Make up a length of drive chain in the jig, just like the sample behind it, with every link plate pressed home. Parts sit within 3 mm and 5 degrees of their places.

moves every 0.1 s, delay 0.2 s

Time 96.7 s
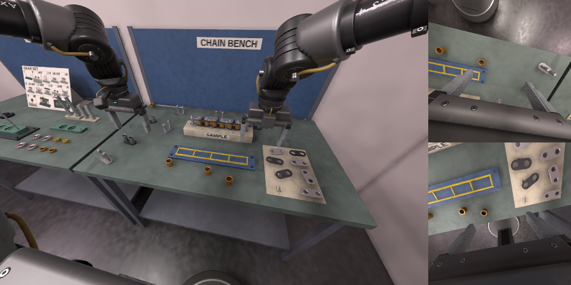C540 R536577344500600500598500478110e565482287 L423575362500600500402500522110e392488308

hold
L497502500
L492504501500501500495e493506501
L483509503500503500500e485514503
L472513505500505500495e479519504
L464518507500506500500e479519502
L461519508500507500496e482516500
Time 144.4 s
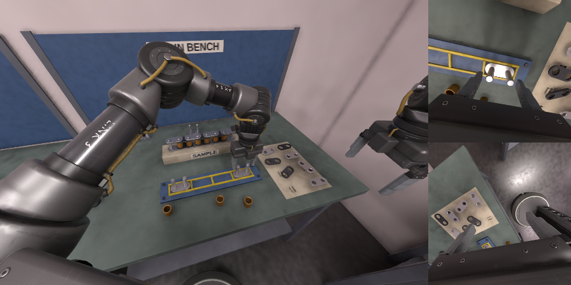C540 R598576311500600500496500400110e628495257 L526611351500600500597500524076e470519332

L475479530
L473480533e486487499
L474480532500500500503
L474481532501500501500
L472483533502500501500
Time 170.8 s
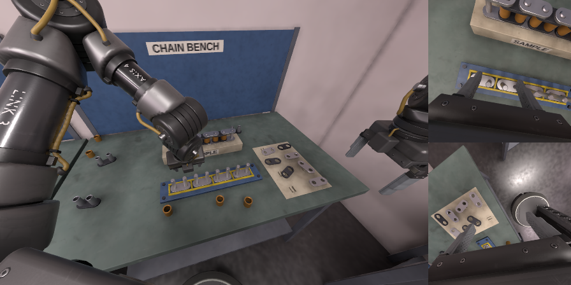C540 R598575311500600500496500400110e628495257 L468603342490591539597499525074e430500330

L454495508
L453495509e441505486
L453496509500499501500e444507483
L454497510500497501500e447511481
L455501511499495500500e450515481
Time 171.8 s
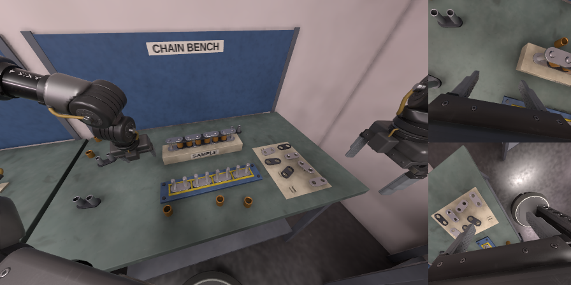C540 R598576311500600500496500400110e628495257 L421602353486592537594500535086e376512315

L454505512500491500500e472517479
L454506511499491500500e475518481
L454506511499492500500e478518482
L454507512500492500500e481517483
L456507513500493500500
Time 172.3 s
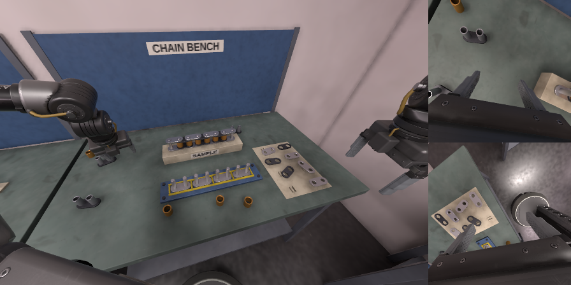C540 R598576311500600500496500400110e628495257 L395605360481593532586500550083e361522305

L461506514500495501500e488518490
L465509514500497501500e490520493
L469511515e492518495
L471511515e493517496
L473510513e494516497
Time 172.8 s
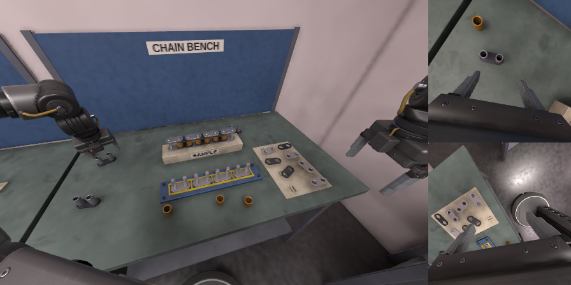C540 R598575311500600500496500400110e628494257 L377608366479593530582500557083e355530300

L479508509e495513497
L486505506e497508498
L493502502
hold
L500499500
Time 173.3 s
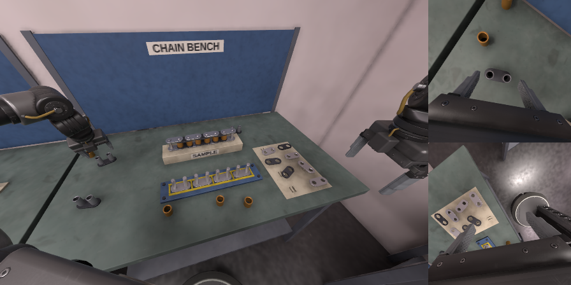C540 R598575311500600500496500400110e628495257 L366613371479593530582500557083e353536298

hold
hold
L500503500
L500507500
L501513500
L501518500e499511502
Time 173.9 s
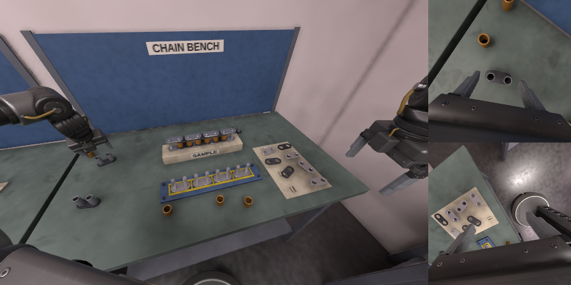C540 R598575311500600500496500400110e628495257 L366614371478593531582500557083e353537299

L500520501e499513502
L499520501e500512502
L500515501e500509502
L501510500e500507501
L501505500
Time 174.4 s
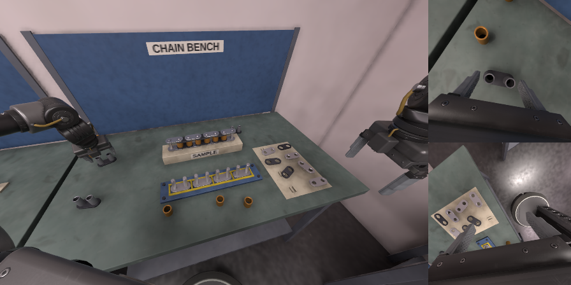C541 R598575311500600500496500400110e628495257 L366623372478593530582500557083e353542300

L500502500
hold
L500500500500499500500
hold
hold
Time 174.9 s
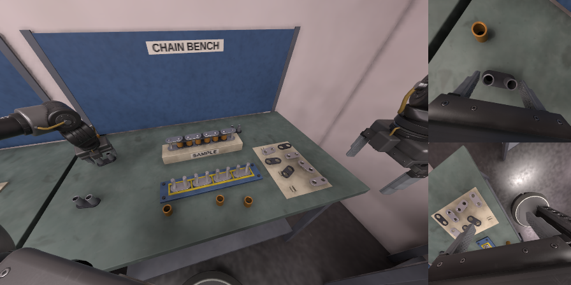C540 R598575311500600500496500400110e628494257 L366624372479593531582500557083e353542300

hold
L500499500500500500460
L500499500500500500460
L500500500500500500460
L500500500500500500460
L500500500500500500490
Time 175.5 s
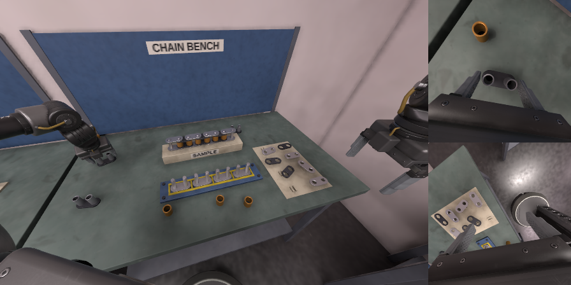C540 R598575311500600500496500400110e628494257 L366624372478593530582500557066e353542300

L500500500500500500490
L500500500500500500490
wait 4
L500496500
L500492500
L503484499
L508478496
L519475493
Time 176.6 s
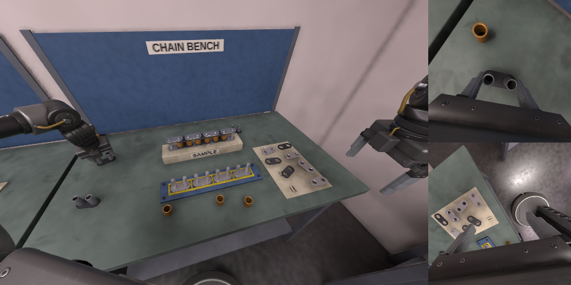C541 R598575311500600500496500400110e628494257 L366621371478593530582500557066e353541300

L528477489
L535480486
L539482483e508483509
L540482482e512476511
L541482481e516470513
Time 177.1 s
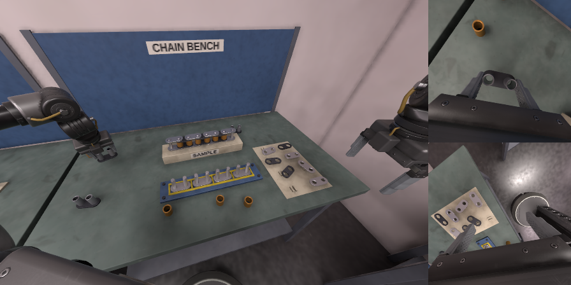C541 R598575311500600500496500400110e628495257 L380611366478593531582500557066e355536302

L541483482500501500500e519466514
L541483483e523465515
L542486485499502499500e525470516
L543489486499504499500e528471516
L543492488499506500500e532470517
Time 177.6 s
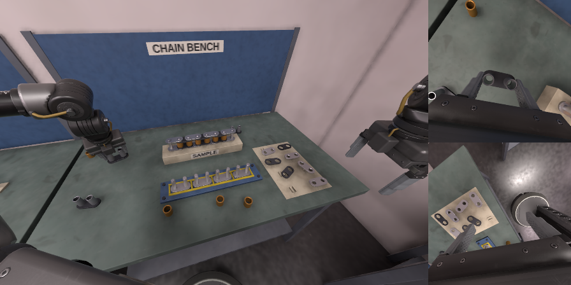C540 R598576311500600500496500400110e628495257 L398604358478592532583500556066e365521309

L544495490500508500500e535473519
L546496491500508500500
L547495491500508500500
L547495490499508500500
L547495490499508500500
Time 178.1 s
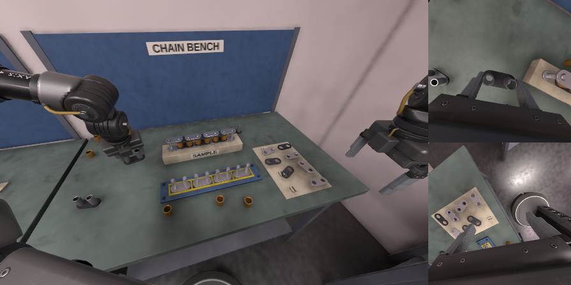C540 R598576311500600500496500400110e628495257 L421601352482592534588500547066e383509319

L547495490500508500500e543484514
L547495489500508499500e545484512
L547495489500508500500e544485510
L547495490500508500500e545487508
L546497492500507500500e545491507
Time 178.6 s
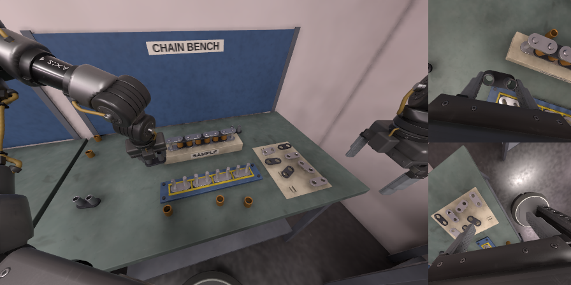C541 R598575311500600500496500400110e628495257 L444598347487593535594500534066e405501326

L546498494500505500500e546493507
L546501496e548497507
L546503497500501500500e548499505
L547504497e548501503
L545505497e545503501
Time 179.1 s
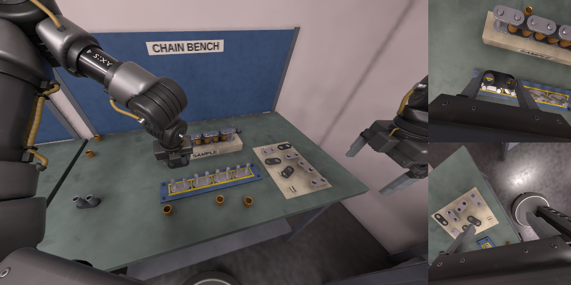C540 R598575311500600500496500400110e628495257 L470598343490593536597501525066e430498329

L544505496e544505500
L541507497e540506500
L533509498e532508500
L523511499e523510501
L513510500e513509502
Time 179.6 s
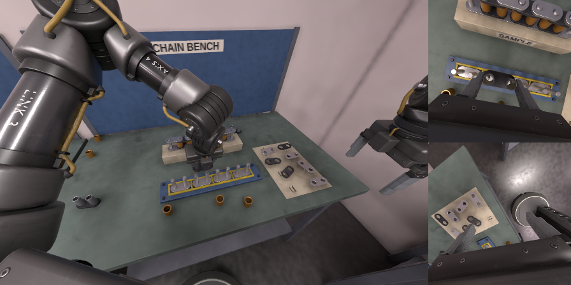C540 R598575311500600500496500400110e628495257 L490601342489593536597501525066e452501329

L506507502e506505503
Le502502502
L500501500
hold
hold
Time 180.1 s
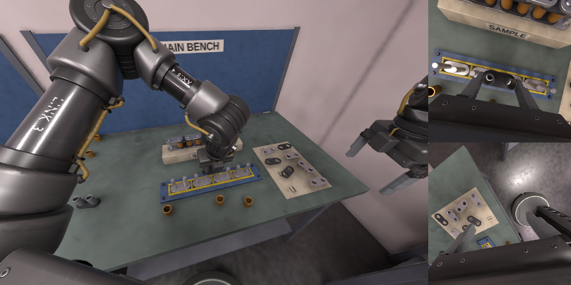C541 R598575311500600500496500400110e628495257 L495605342490593536597501525066e456504330

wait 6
L500500500
L500501500
L500503500499501499500
L500503499
L499504500
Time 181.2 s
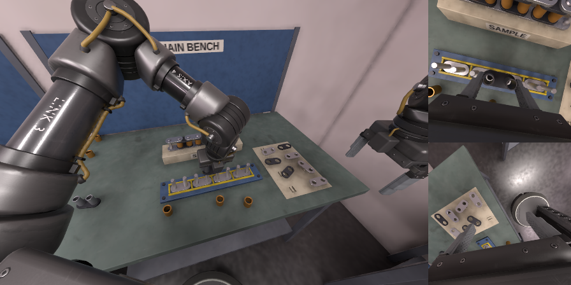C540 R598575311500600500496500400110e628495257 L495605342490593536597501525066e455505330

L500504500
L500505500
L500505499
L500504499
L500504499
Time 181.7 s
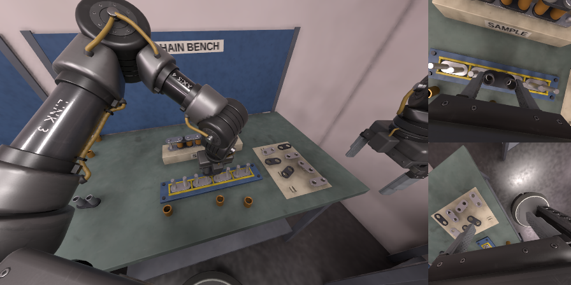C540 R598575311500600500496500400110e628495257 L495608342491593535597500524066e456507331

L500503500
L500502500
hold
hold
hold
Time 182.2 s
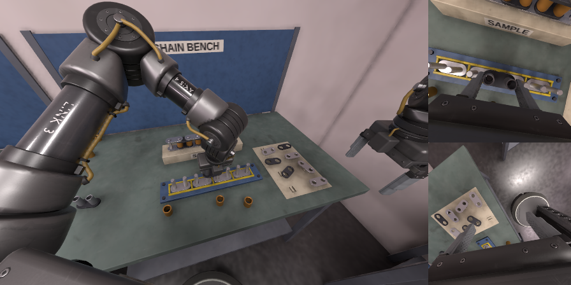C541 R598575311500600500496500400110e628495257 L495610342491593536597500524066e456508332

L500500500
L500502500
L500506500
L500509500
L500510500
L500510500
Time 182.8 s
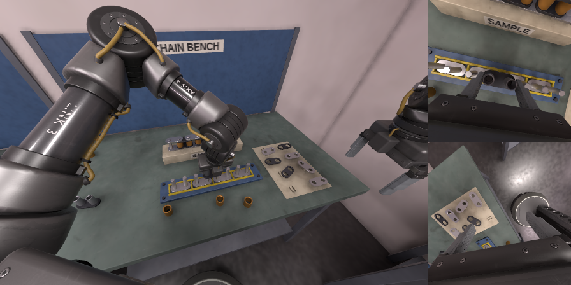C540 R598575311500600500496500400110e628495257 L495612342491593535597500524066e457510333

L500511500
L500511500
L500511499
L500510499
L500508499
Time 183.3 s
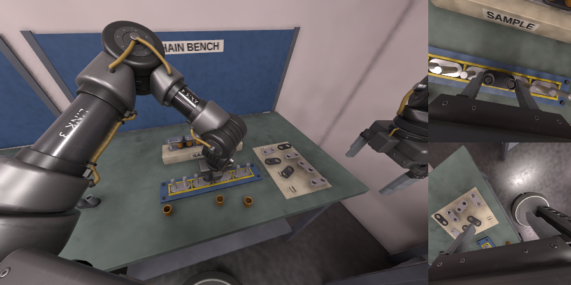C540 R598575311500600500496500400110e628495257 L495618342491593536597500524066e459514334

L500504500
hold
L500500500
hold
hold
L500500500500500500514
L500500500500500500507
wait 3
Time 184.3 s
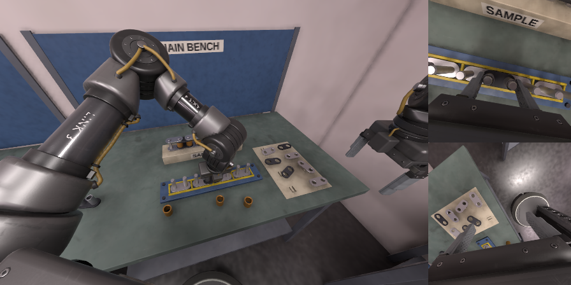C540 R598575311500600500496500400110e628495257 L495620342491593536597500524066e459516335

hold
hold
hold
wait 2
L499495499e501493497
L499490499
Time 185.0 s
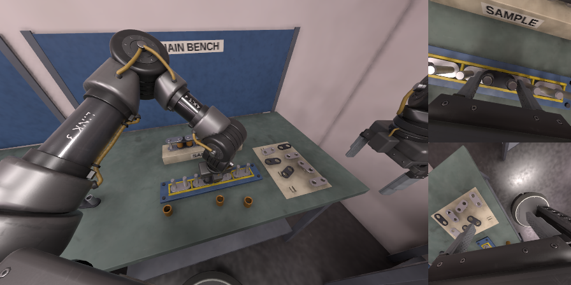C540 R598575311500600500496500400110e628495257 L495620342491593536597500524073e459516335

L500480498
L499474497500500500503
L492472498
L483476500500500500495
L471483503
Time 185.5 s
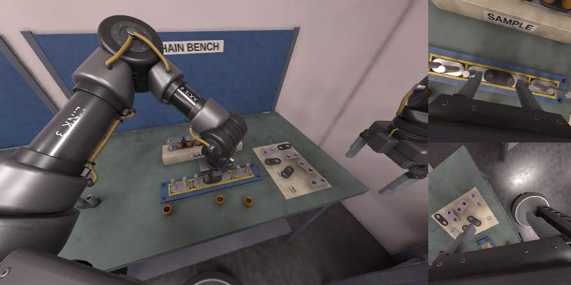C540 R598576311500600500496500400110e628495257 L495612341491593536597500524073e456508332

L461490505500500500493
L455493507e455492500
L453494507500500500496e452493498
L453494507
L453494508500500500495
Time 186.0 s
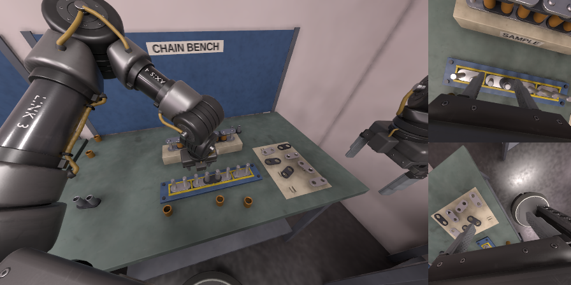C541 R598575311500600500496500400110e628495257 L478605344491593536597500524059e436503332

L452495509
L452495509500499501496
L454494508e448501487
L455493508500500500500e448502483
L455494509
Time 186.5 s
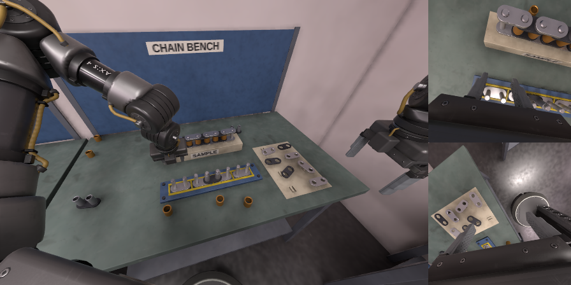C541 R598575311500600500496500400110e628495257 L454602348491593536597500525051e408503329

L454496513501499501500
L455499517502498501500
L457501520503498501503
L458502521504498501500e465516483
L458503520504497502500e470515483
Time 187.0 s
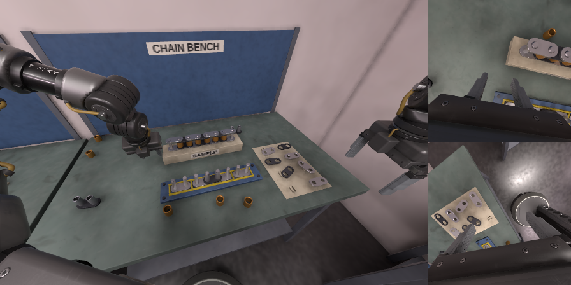C540 R598576311500600500496500400110e628495257 L431600355490592537597500526051e383510320

L459504520504497502495e471517483
L459504520504498502500e472519483
L458504520504498502500e473518483
L457504521504497501500e475518483
L458504520504497501500e476523483
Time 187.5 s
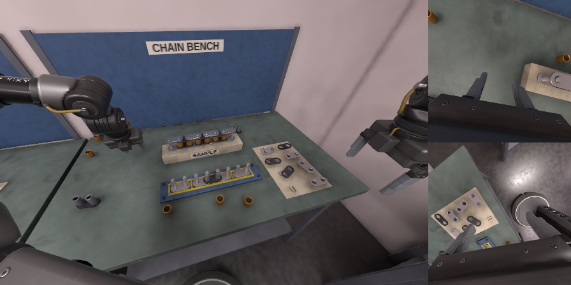C540 R598575311500600500496500400110e628494257 L410602366486590542596501529049e368519311

L458503519504497502500e477527483
L457504520504497502500
L457503521504498501500e482525485
L458503522504498501500e485522487
L457502523504497502500e488521489
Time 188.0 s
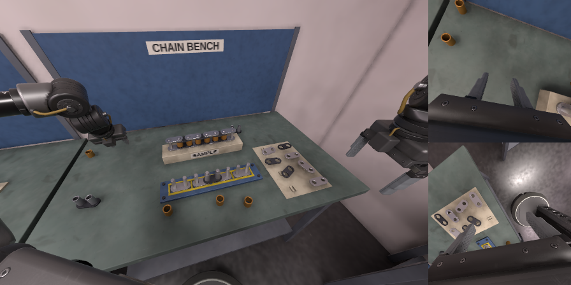C540 R598575311500600500496500400110e628494257 L388604376482587547594501534049e357530303

L458501524505497502500
L459501523505497501500
L460503522504498501500
L461506521503498501500
L465508520503499501500
